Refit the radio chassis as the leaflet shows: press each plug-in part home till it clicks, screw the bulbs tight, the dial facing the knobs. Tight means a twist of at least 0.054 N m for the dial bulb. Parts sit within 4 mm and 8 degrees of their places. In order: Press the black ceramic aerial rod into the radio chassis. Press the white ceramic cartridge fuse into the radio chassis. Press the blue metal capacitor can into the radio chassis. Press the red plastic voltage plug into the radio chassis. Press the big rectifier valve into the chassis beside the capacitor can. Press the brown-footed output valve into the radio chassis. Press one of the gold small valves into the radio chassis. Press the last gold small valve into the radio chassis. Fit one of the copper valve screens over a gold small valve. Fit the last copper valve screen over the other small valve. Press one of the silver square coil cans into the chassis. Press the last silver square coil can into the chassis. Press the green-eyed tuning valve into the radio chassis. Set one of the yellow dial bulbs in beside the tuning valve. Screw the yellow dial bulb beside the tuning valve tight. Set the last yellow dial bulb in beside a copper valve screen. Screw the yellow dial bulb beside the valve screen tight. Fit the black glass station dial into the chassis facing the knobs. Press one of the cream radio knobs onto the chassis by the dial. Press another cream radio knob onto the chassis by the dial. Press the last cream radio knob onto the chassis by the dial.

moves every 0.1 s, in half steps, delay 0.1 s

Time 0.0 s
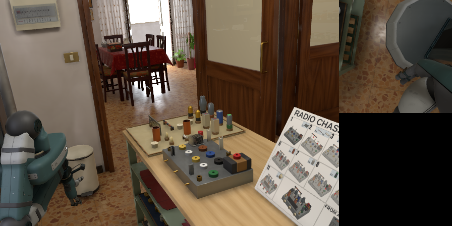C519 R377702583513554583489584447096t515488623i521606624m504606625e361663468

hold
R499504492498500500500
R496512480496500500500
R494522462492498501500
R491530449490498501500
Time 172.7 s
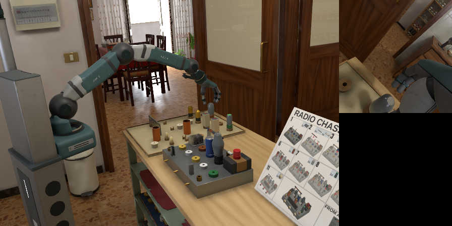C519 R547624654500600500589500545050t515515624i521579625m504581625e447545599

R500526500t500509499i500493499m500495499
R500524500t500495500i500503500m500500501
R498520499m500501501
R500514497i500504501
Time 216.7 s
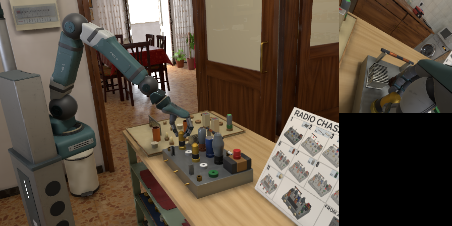C519 R505622547499600499598501483017t515530624i521562624m504563625e412510561

R499504502
hold
hold
R500506500
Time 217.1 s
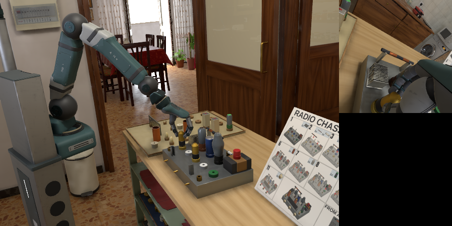C519 R504623547499600499598500483017t515530624i521562624m504563625e412510561

R500508500
R500510500
hold
R499510502
R499512502
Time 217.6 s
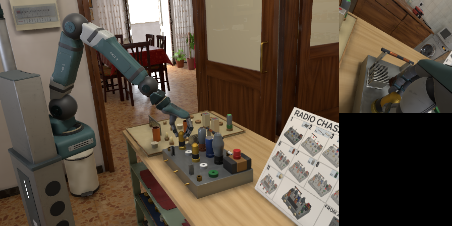C519 R505623547500600499598500483017t515530624i521562624m504563625e412510561

hold
R500512500
R498512499
hold
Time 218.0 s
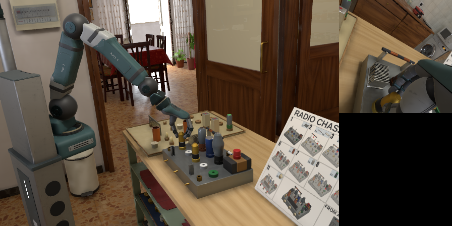C519 R505624547500600499598500483017t515530624i521562624m504563625e413511561

R500510500
R500512500
R499514502
hold
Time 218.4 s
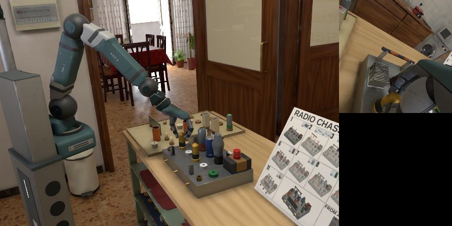C519 R505624547500600499598500482017t515530624i521562624m504563625e413511561

R500500500500500500500
hold
hold
hold
hold
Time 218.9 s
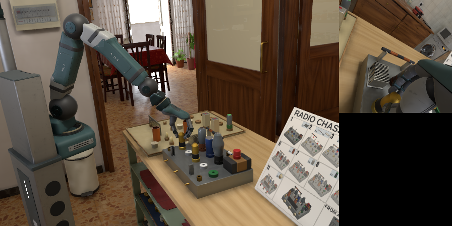C519 R505624547500600499598500482018t515530624i521563625m504564625e413511561

hold
R499502502t501517495i499491498m501493498
Rt500506498i500497499m500498499
R499502502500500503500t500499500i500501500m500501500
Rt500497500i500503500m500503500
R500502500500500500500t500495500i500504500m500504500
Rt500487500i500512500m500511500
R500500500t500490500i500511500
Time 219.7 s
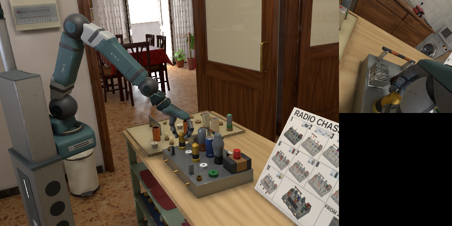C519 R504624547499600499598501482026t515526624i521567625m503568625e413511561

Ri500506500
Rm501501500
hold
hold
hold
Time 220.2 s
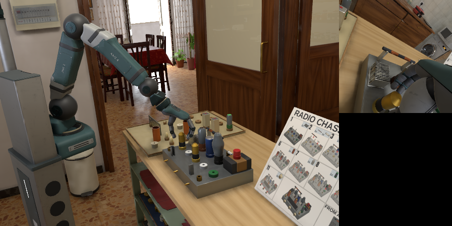C519 R504624547499600499598501482043t515518624i521575625m504576625e413511561

R500486500t500494500i500507500m500507500
R500468500
R500450500
R500440507
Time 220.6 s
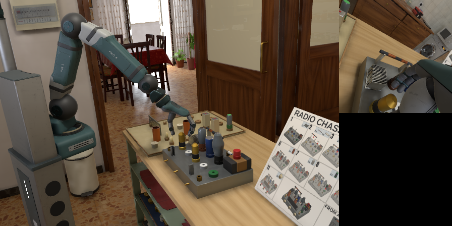C519 R504618547499600499598500482054t515512624i521582625m504582625e409509562

R504446540503494500500
R508462572501486498500
R510484590500480500500
R509498597500478500500
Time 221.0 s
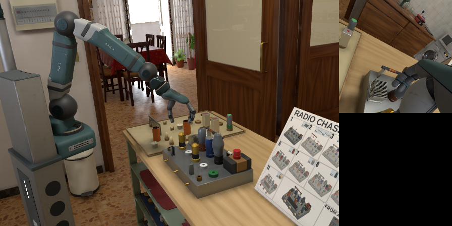C519 R506609560500600500600500492055t515512624i521582625m504583625e404508565

R510502600500478500500
R510500603500478500500
R512500604502478501500
R512500604502478501500
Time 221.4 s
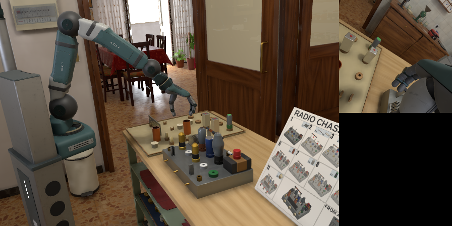C519 R508609580500600500600501508055t515512624i521582625m504583625e406508568

R511500606500478500500
R509504605500478500500
R509516602501480498500
R507534593501482498500
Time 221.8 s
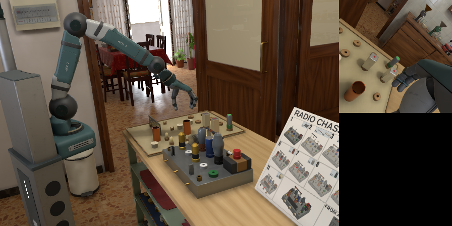C519 R510611601500600499597501524055t515512624i521582625m504583625e412510574

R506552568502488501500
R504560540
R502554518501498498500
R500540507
